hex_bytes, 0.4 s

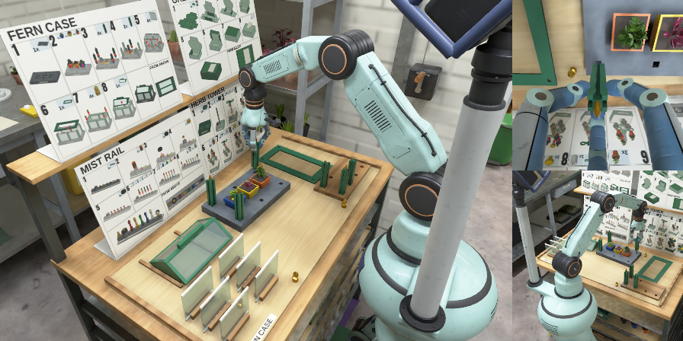R -3 661 1108, 1 100 0, -92 1 -40, 16, tips 0 -17 147, 16 9 147, -11 6 146. Base. Camera 810, 0 57 82, 100 0 0

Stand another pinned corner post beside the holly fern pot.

7F98098197ED7FC802FE18007F47FF82581981A7CF816823800800800
